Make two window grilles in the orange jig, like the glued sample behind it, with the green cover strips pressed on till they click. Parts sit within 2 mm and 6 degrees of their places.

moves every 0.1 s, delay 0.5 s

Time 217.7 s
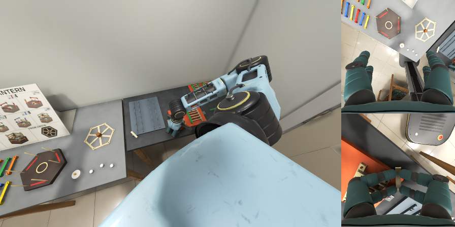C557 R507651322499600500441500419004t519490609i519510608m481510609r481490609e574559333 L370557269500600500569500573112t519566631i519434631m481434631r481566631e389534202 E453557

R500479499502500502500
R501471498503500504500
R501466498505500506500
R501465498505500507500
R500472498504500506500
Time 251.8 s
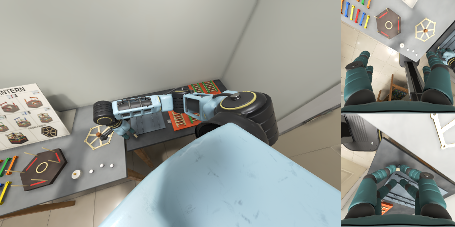C557 R445634311508599510425500566006t519489631i519511631m481511631r481489631e515587325 L370557269500600500569500573112t519566631i519434631m481434631r481566631e389534201 E453557

R501515500i500517499
hold
hold
hold
hold
R501505499
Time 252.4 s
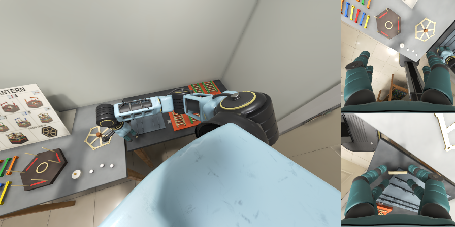C557 R445640311508599510425500566050t519466631i519532632m481532632r481468631e515588325 L370558269500600500569500573112t519566631i519434631m481434631r481566631e389534201 E453557

R501511498
R501514498
R501513499
R501510500
R502507500
hold
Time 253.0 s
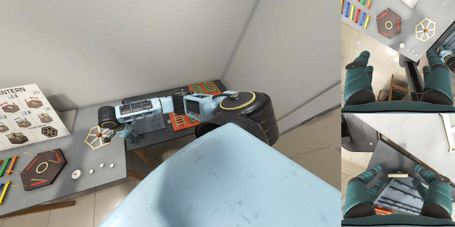C557 R445642311508599510425500566064t519460631i519540631m481541631r481460631e515588324 L370558269500600500569500573112t519566631i519434631m481434631r481566631e389534201 E453557

hold
hold
R501500500
hold
hold
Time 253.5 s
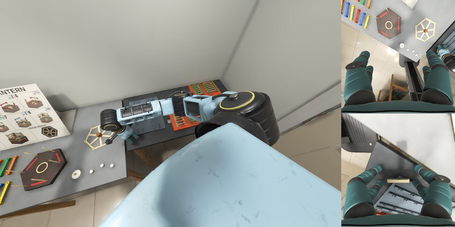C557 R445647311508599510425500566064t519460631i519540631m481541631r481459631e515589323 L370558269500600500569500573112t519566631i519434631m481434631r481566631e389534201 E453557

hold
R500500499t500506500i500494500m500494500r500506500
Rt500512500i500488500m500488500r500512500
Rt500512500i500488500r500512500
R500500500t500507500i500489500m500489500r500511500
R501500500t500501499i500497499m500495499r500504499
Rt500501499i500497499m500492498r500506498
Ri500498499
